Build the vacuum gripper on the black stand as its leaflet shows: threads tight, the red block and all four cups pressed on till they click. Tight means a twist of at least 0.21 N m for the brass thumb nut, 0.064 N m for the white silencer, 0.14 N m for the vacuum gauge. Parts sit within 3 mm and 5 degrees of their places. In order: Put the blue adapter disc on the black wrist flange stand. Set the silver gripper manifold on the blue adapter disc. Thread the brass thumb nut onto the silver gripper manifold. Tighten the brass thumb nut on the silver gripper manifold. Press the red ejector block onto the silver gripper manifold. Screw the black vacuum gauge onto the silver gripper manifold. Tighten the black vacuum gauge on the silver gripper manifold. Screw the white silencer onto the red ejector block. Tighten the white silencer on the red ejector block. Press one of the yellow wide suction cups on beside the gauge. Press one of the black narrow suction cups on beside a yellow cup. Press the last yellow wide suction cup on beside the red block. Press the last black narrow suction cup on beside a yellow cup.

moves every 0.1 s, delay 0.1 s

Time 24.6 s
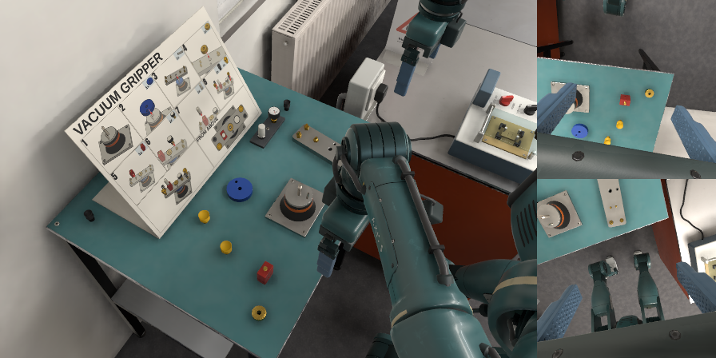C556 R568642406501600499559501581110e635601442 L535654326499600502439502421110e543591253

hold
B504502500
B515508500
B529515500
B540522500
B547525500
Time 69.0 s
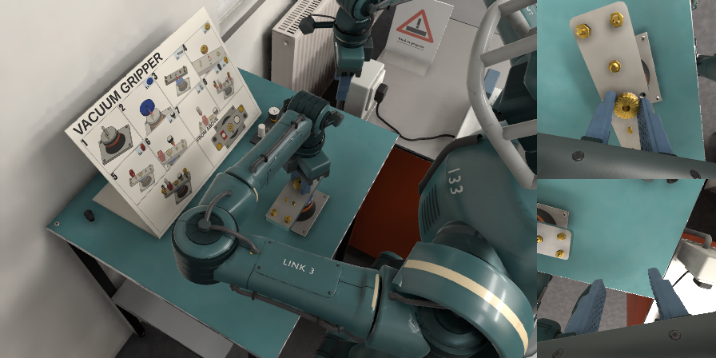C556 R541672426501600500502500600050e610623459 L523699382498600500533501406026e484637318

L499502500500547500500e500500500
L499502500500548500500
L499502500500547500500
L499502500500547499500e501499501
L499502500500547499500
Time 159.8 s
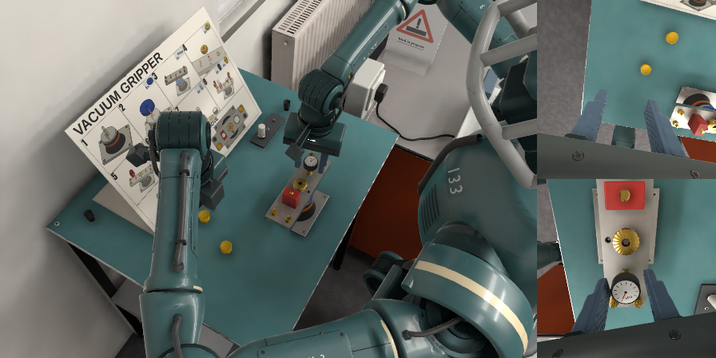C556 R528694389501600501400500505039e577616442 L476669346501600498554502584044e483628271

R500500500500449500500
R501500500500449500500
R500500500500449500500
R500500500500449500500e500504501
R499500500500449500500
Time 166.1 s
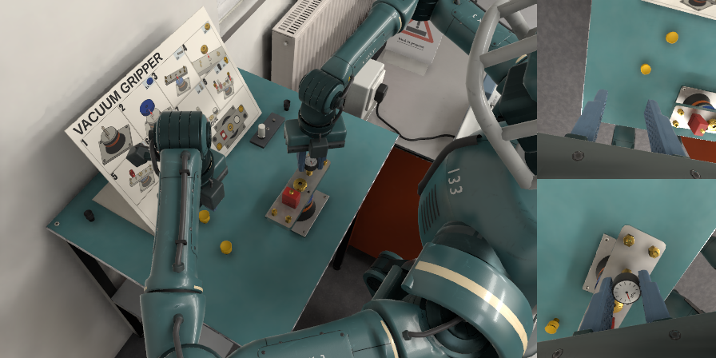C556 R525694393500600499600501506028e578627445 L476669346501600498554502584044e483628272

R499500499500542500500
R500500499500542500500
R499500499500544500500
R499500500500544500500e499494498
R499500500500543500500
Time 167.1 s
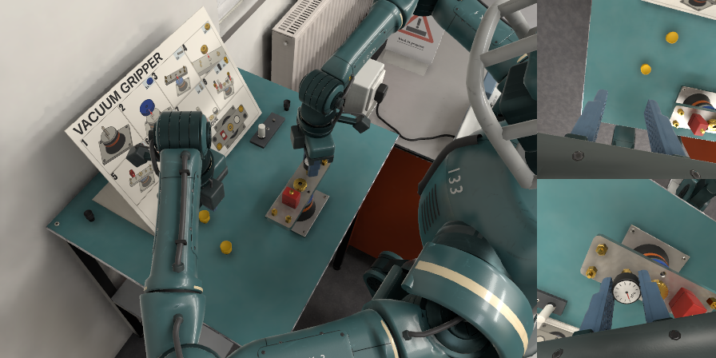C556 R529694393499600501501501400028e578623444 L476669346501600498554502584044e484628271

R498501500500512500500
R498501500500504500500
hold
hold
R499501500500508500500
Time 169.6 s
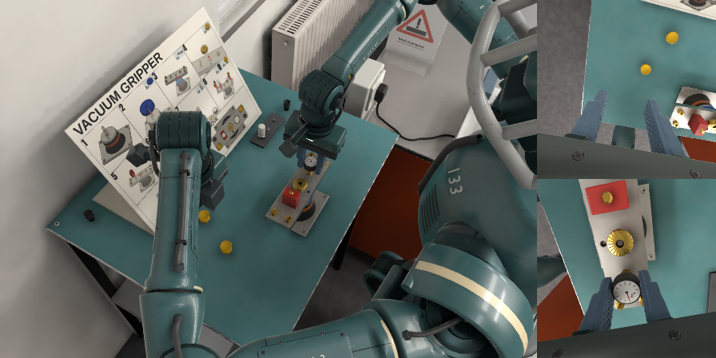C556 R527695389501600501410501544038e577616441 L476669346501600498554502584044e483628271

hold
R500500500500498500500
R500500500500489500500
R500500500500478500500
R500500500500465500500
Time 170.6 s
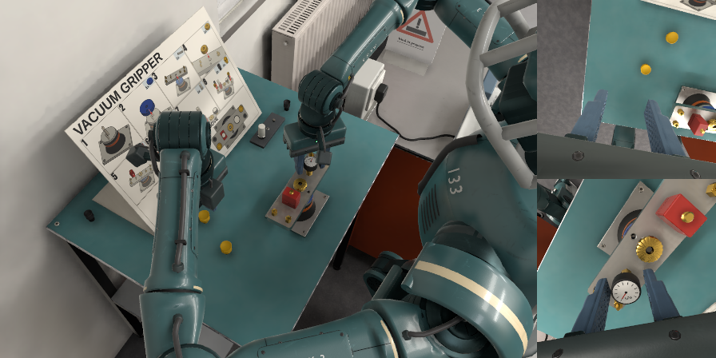C556 R529695390500600501419501441039e577620443 L476669346501600498554502584044e483628271

R500499500500449500500
R500500500500450500500
R500501500500450500500
R500500500500449500500
R500500500500449500500
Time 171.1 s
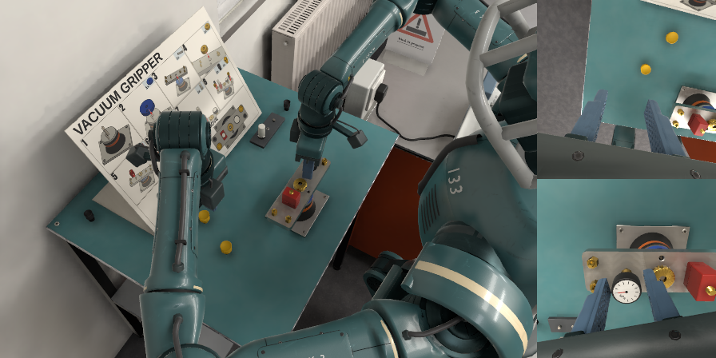C556 R529694392499600501491501400039e577624444 L476669346501600498554502584044e484628271

R500500500500448500500e500504501
R500500500500449500500
R500500500500449500500
R500500500499450500500
R500500500499449500500e501502501
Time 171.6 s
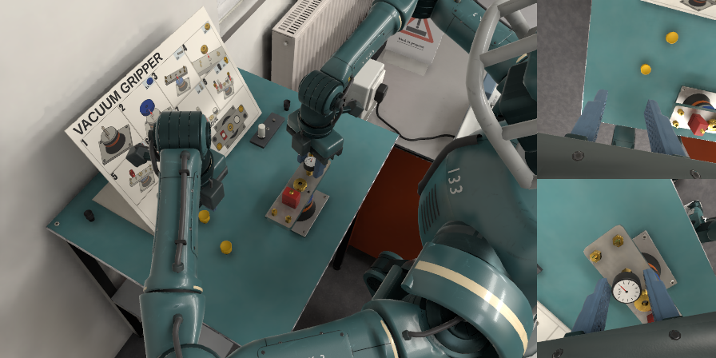C556 R527694394499600500577501436039e578626445 L476669346501600498554502584044e484628271

R500500500500448500500
R500500500500449500500
R499501499500449500500
R499501500500449500500
R500500500500450500500
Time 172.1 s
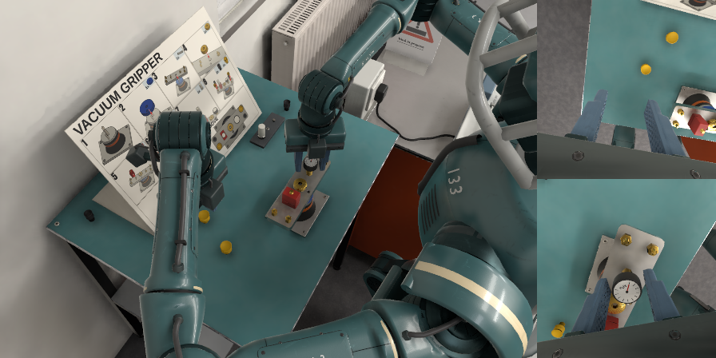C556 R525695393500600499596501526039e577629445 L476669346501600498554502584044e483628272

R501500500500449500500e501500501
R501500500500449500500
R500500500500448500500
R500500500500449500500
R500500500500449500500
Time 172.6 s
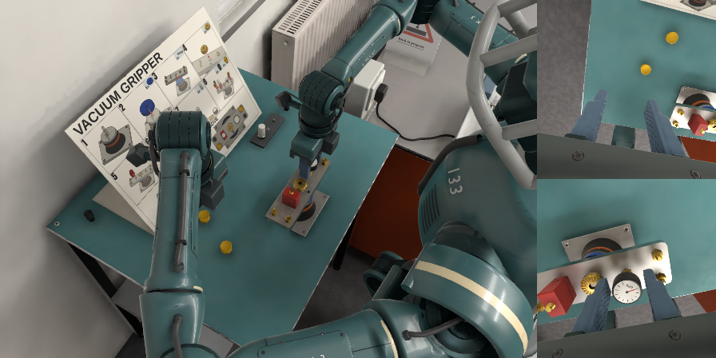C556 R524695390501600499534501594039e578630446 L476669346501600498554502584044e483628272

R500500500500449500500
R500500500500451500500
R500500501500459500500e500500500
R500500501500470500500
R500500500500484500500
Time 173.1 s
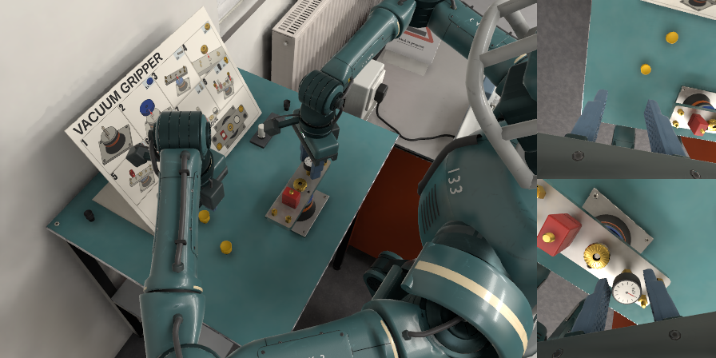C556 R526694389501600500448501585039e578631446 L476669346501600498554502584044e483628271

R500500500
hold
R500500500500500500493
hold
hold
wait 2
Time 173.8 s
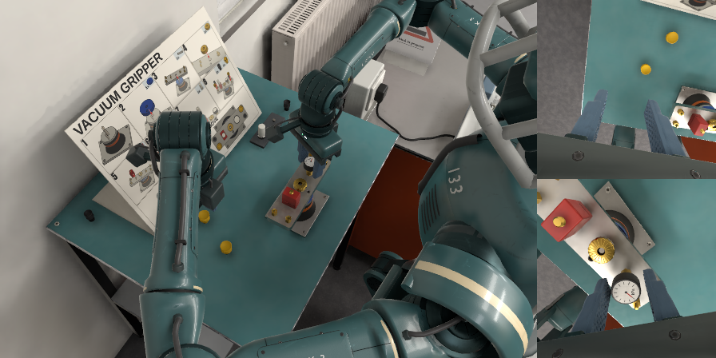C556 R526695389502600500444501583033e578631446 L476669346501600498554502584044e483628271

R500500500500500500493
hold
R499500500500500500493
hold
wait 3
R499500500500508500500
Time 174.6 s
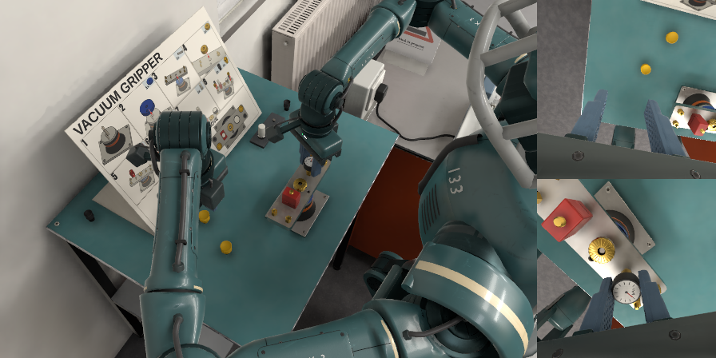C556 R526695389502600500444501583028e578631446 L476669346501600498554502584044e484628271

R499500500500516500500
R499500500500526500500
R499500500500535500500
R500500500500539500500
R500500500500540500500e500494499
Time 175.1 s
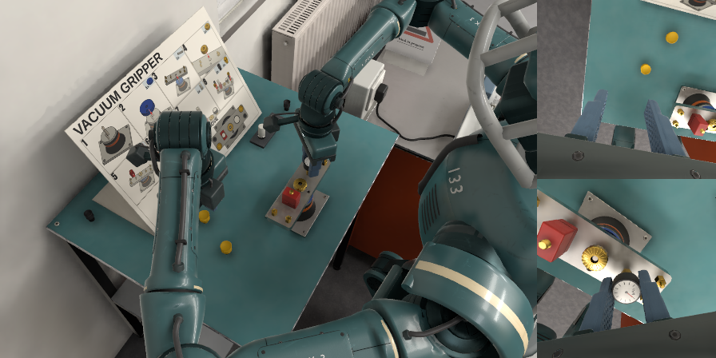C556 R525695390501600499491501600028e578631446 L476669346501600498554502584044e483628271

R500500500500540500500
R500500500500540500500
R499500500500540500500
R499500500500538500500
R499500500500530500500
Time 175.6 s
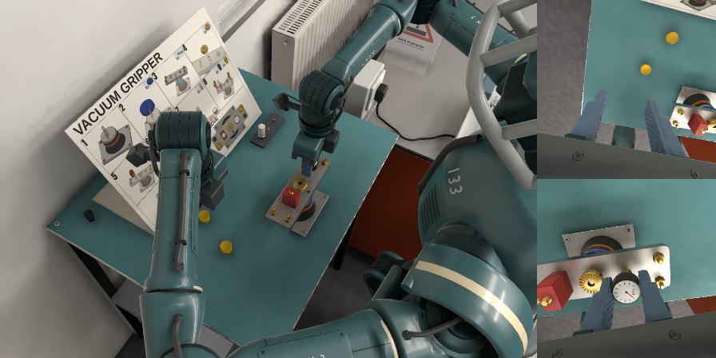C556 R524695391501600498560501580028e578629446 L476669346501600498554502584044e483628271

R499500500500521500500
R499500500500511500500
hold
hold
R499500500500507500500
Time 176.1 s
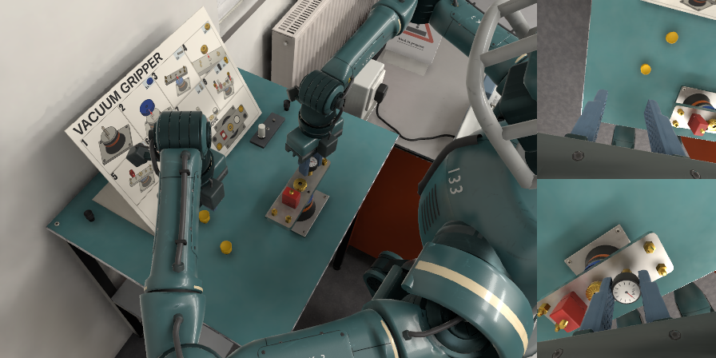C556 R525695392500600498575501567028e578629446 L476669346501600498554502584044e483628272

R499500500500516500500
R499500500500527500500
R500500500500535500500
R500500499500541500504e500494499
R500500499500541500500
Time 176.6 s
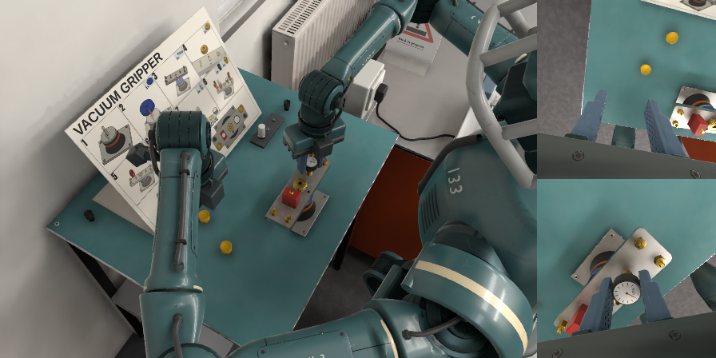C556 R525695393500600499598501522029e578628445 L476669346501600498554502584044e483628271

R500500500500541500500
R499500501500541500500
R499500501500541500500
R499500500500540501500
R499500500500531500500
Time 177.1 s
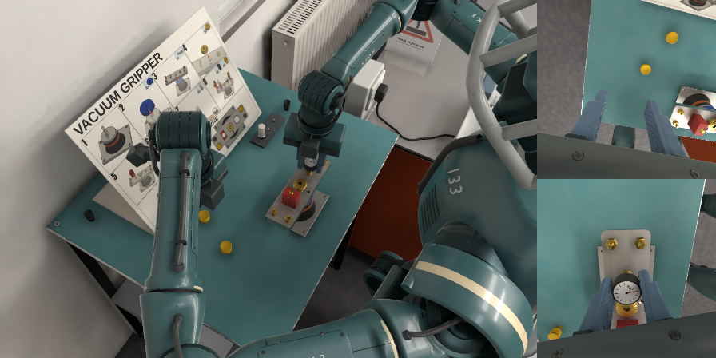C556 R527695394499600499590500457030e578627445 L476669346501600498554502584044e484628272

R499500500500522500500
R499500500500512500500
hold
hold
R499500501500501501514
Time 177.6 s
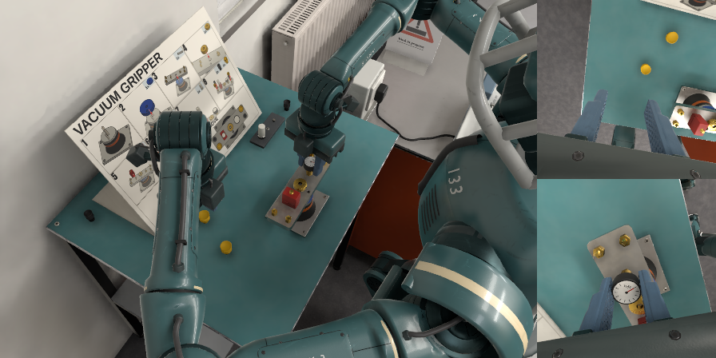C556 R527695394499600499576500435029e577626445 L476669346501600498554502584044e483628272

R499500501500501501509
hold
hold
hold
hold
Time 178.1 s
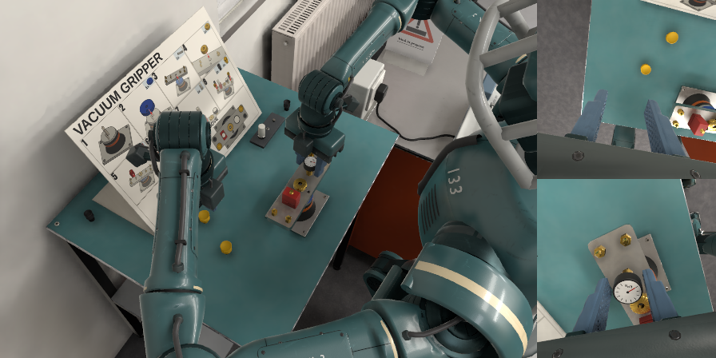C556 R527695394498600499575501434038e578626445 L476669346501600498554502584044e483628272

hold
R500496500500498500500
R500491500500497500500
R500485500500494500500
R499482501500490499500
R497485504500487500500e502490499
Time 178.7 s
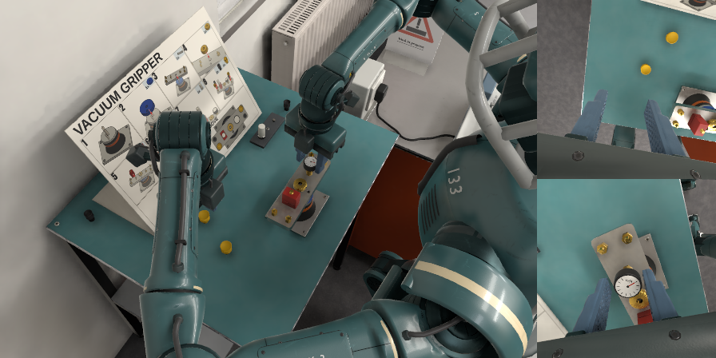C556 R527689394499600499581500442038e578624445 L476669346501600498554502584044e483628272

R494490508500485500500e502494500
R492496512500484500500
R491500514500483500500
R492502514500482500500
R492501515500482500500
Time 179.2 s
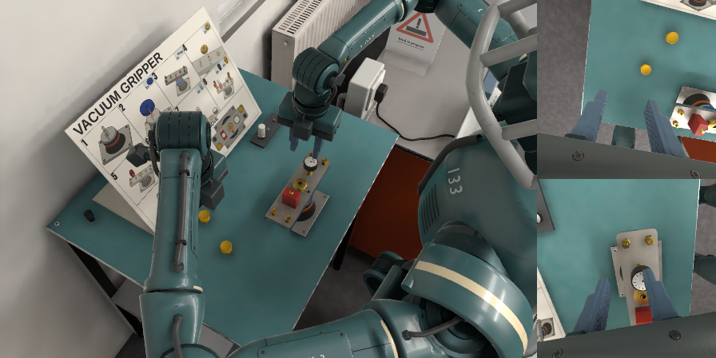C556 R522686399499600499594501466038e580624446 L476669346501600498554502584044e483628271

R492501515500482500500
R491501514500481500500
R490502514500481500500
R491502514500482500500
R491501515500482500500
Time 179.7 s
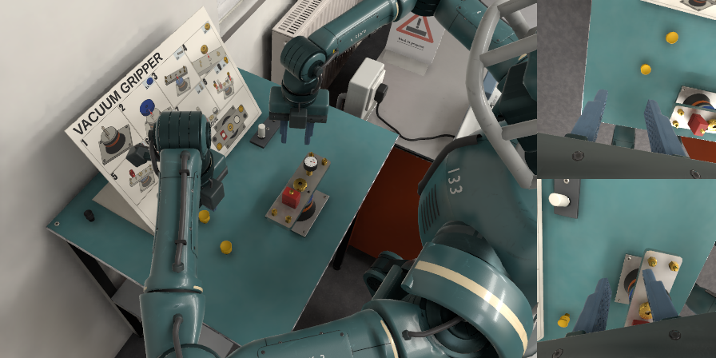C556 R517687407500600498600500500038e580627447 L476669346501600498554502584044e484628271

R491500515501482500500
R491500514501482500500
R491501514500482500500
R491502514500482500500
R491502514500482500500
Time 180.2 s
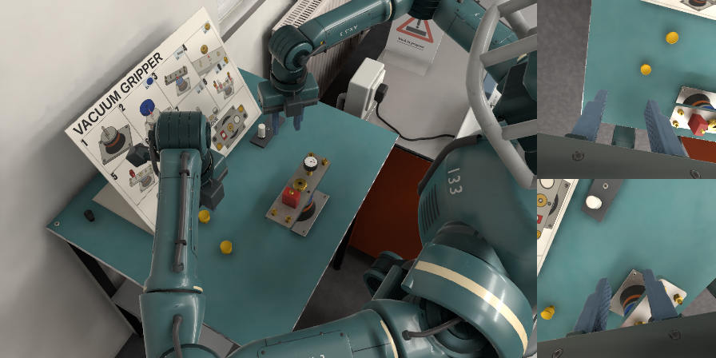C556 R511688415500600499593500537038e580629447 L476669346501600498554502584044e484628271

R491502514500482501500
R491502515500482501500
R491501515500482500500
R491501514500481500500
R491501514500481500500
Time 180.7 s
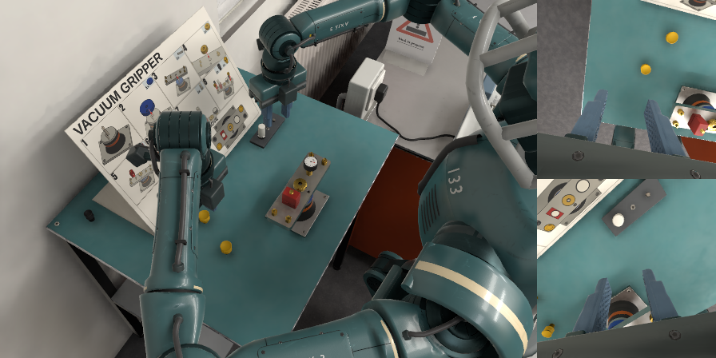C556 R506689422500600498575501566038e579631447 L476669346501600498554502584044e484628271

R490502515500482500500
R490504514500482500500
R491507513501482500500
R492515512501482500500
R493523511500484501500
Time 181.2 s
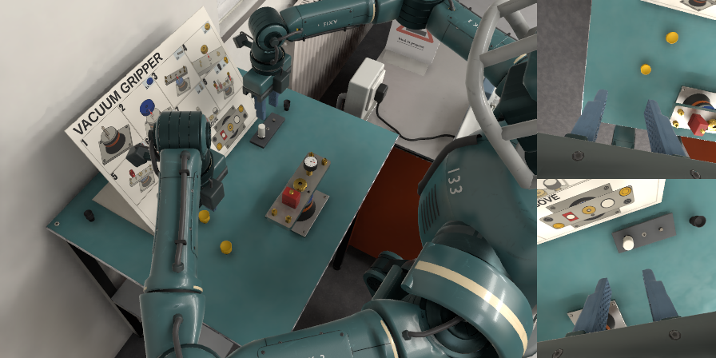C556 R501692428501600499548500587038e576634445 L476669346501600498554502584044e483628271

R494526509500487501500
R496524506500492500500
R498520503500496500500
R500516501
R500511500
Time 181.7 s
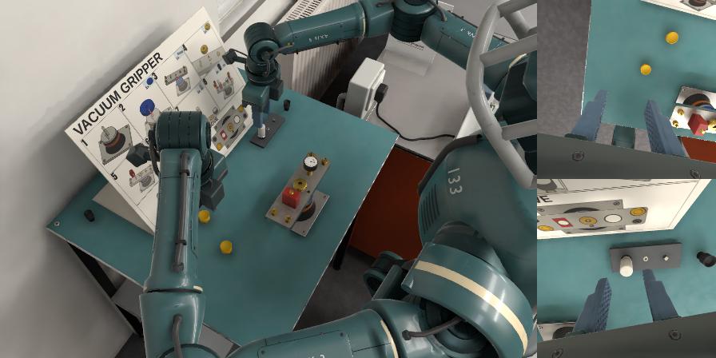C556 R499704431501600499536501593038e575640444 L476669346501600498554502584044e483628271

R500507500
R500503500
R500501500
hold
hold
R500502500
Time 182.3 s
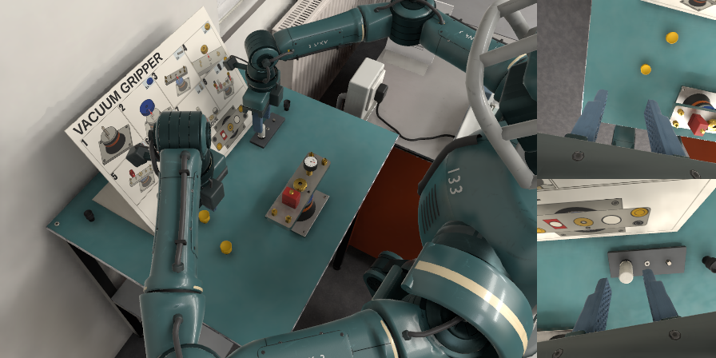C556 R499706431501600499536501593038e575641444 L476669346501600498554502584044e483628271

R500505500
R500508500
R500511500
R501512500
R501511500
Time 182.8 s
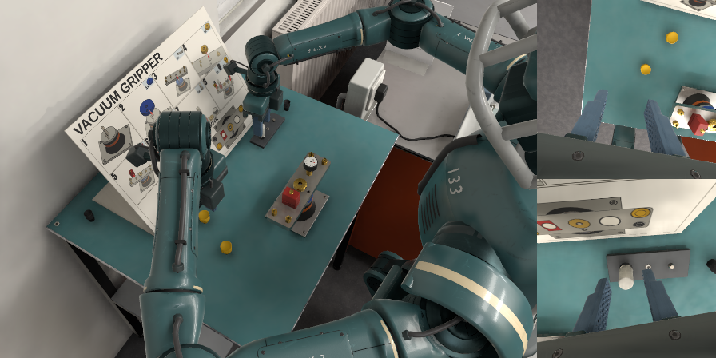C556 R499711431501600499536501593038e574643444 L476669346501600498554502584044e483628271

R500509500
R499506500e497498498
R500503500e498497499
hold
hold
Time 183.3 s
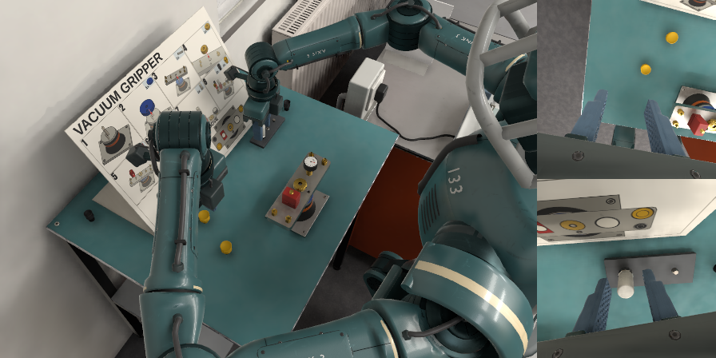C556 R499713431501600499536501593038e574644443 L476669346501600498554502584044e483628271

R500500500500500500495
hold
R500500500500500500495
hold
R500500500500500500495
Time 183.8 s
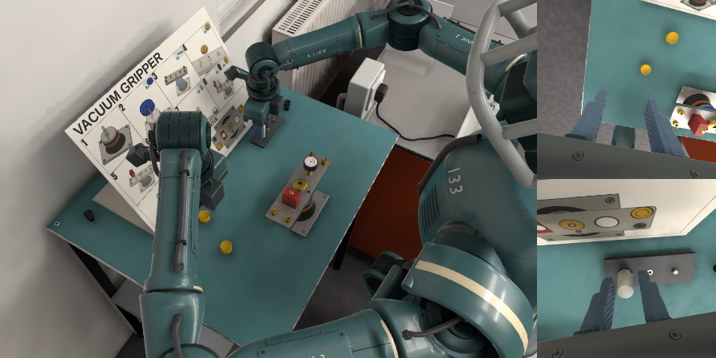C556 R499713431501600499536501593024e574644443 L476669346501600498554502584044e483628271

hold
R500500500500500500495
hold
R500500500500500500495
hold
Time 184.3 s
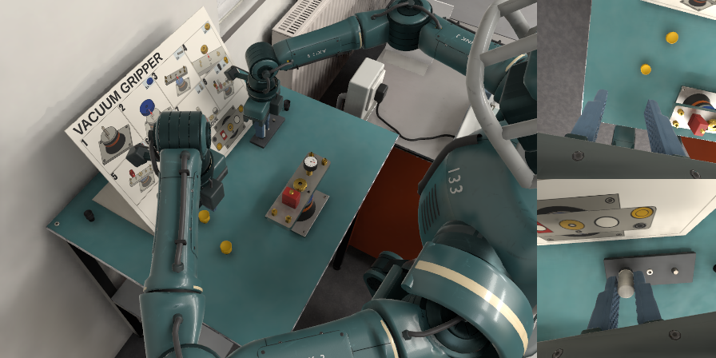C556 R499713431501600499536501593016e574644443 L476669346501600498554502584044e483628271

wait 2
R500499500500500500495
R500497500
R499493499
R499490499
R500487498500498500500
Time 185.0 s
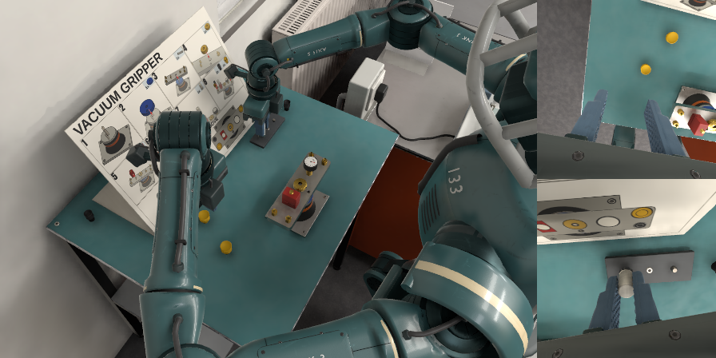C556 R499710431501600499536501593016e574642443 L476669346501600498554502584044e483628271

R501484496500497500500
R502476491500493500500
R504468485500488500500
R506462480500485500500
R507460478500483499500
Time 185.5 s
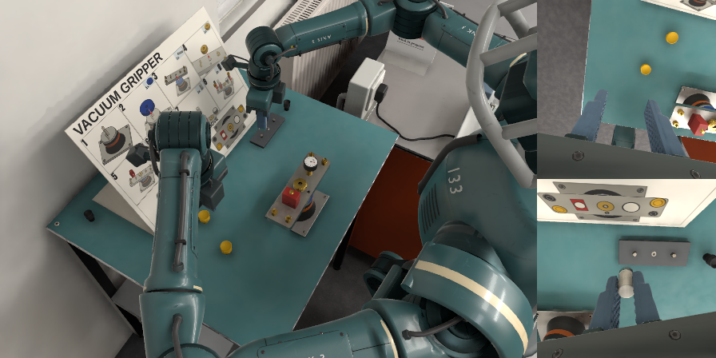C556 R501694423501600499516501599016e575635444 L476669346501600498554502584044e483628271

R506459477500482499500
R506462475500482500500
R507471471500482500500
R509481466500482499500
R509491461500481499500
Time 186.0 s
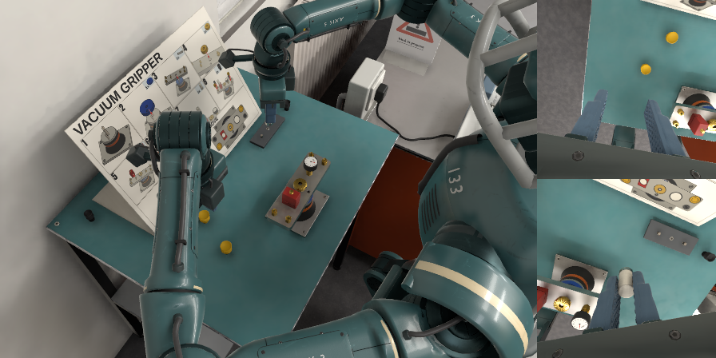C556 R505679409501600500486500599016e575626442 L476669346501600498554502584044e484628271

R509497458499481500500
R510499457499482500500
R512499458500482500500
R512500458500482500500
R511501458500482500500
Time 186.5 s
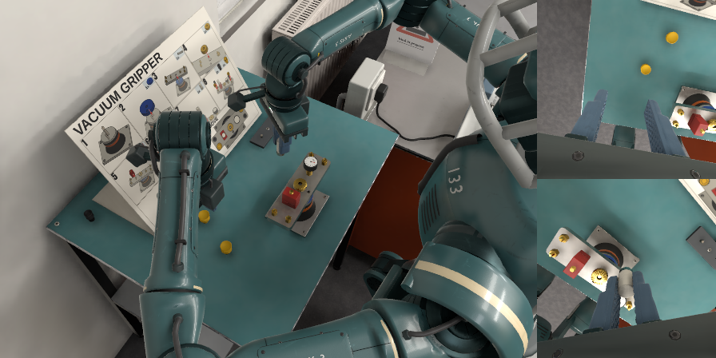C556 R512678383501600500449500586016e569625437 L476669346501600498554502584044e483628271

R510503462500484500500
R508505468499486500500
R505508480499490500500e493500491
R503509491500494500500e497500496
R502508497
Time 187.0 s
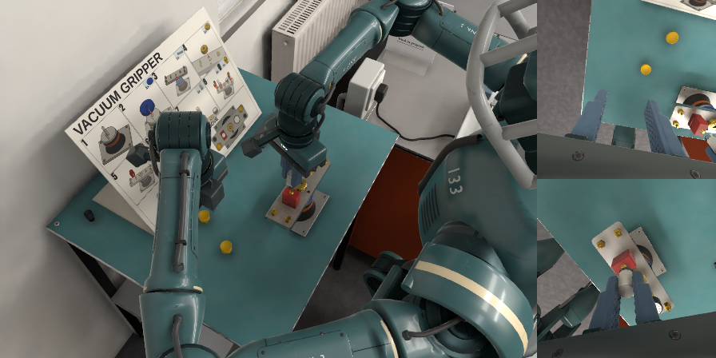C556 R516681371501600501433500575016e564626431 L476669346501600498554502584044e483628271

R501505499500499500500
hold
R500501500
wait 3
R500501500
R500503501
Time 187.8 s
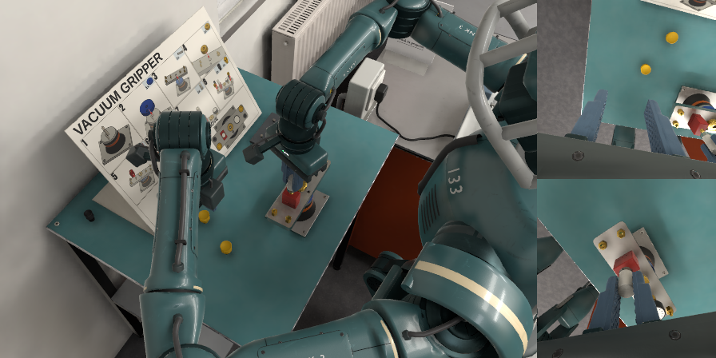C556 R516683370501600501433500574016e564626431 L476669346501600498554502584044e483628271

R500504501
R500504501
R500503500
R500503500
R500503500
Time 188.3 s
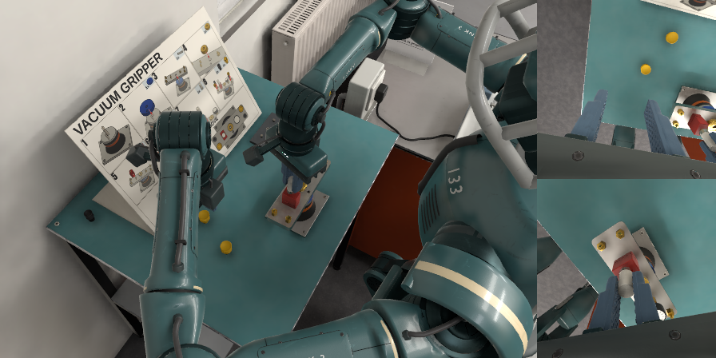C556 R516684371501600501433500574016e564628431 L476669346501600498554502584044e483628271

R500503500
hold
R499502501
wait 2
R500502500500509500500
R500502500500520500500
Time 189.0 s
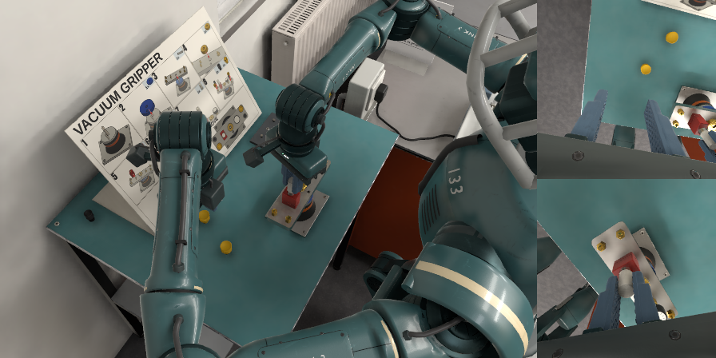C556 R516685371501600500437500578016e564628431 L476669346501600498554502584044e484628271

R500502500500532500500
R499502500500541500500
R499502500500544500500 L499500500
R499502500500546500500
R500502501500547500500 L499499499
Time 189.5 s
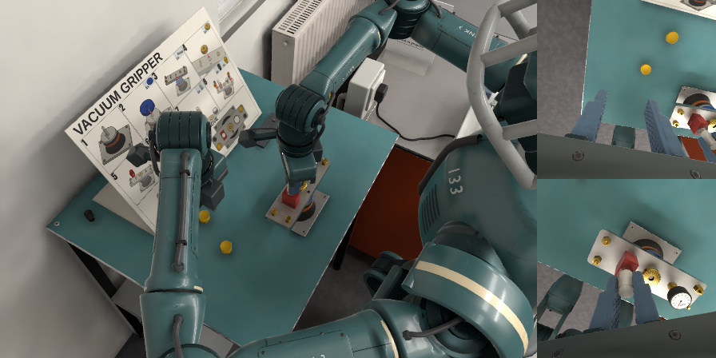C556 R515685371501600500495500600016e564626431 L476669346501600498554502584044e484628271

R500502501500547500500
R500502501500547500500e501492499 L499500499
R499502500500546500500 L499500498
R499502500500545500500 L499500498
R499502501500546500500 L498500498
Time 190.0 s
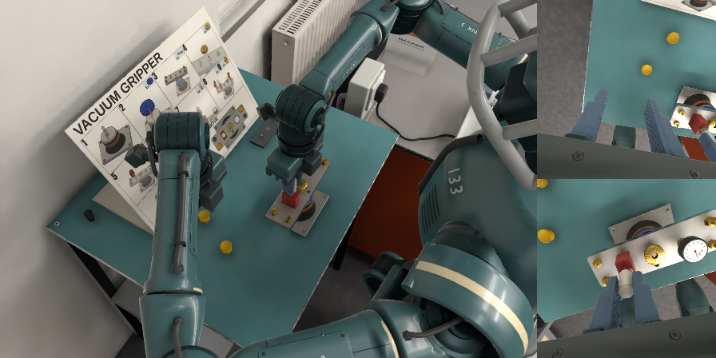C556 R514685374501600499578500563016e564623430 L475669345501600498554501584044e484628271

R500502501500546500500 L498500498
R500502501500546500500 L498500498
R500502501500546500500 L499500498
R500502501501547500500 L498500498
R500502501501547500500 L498500498
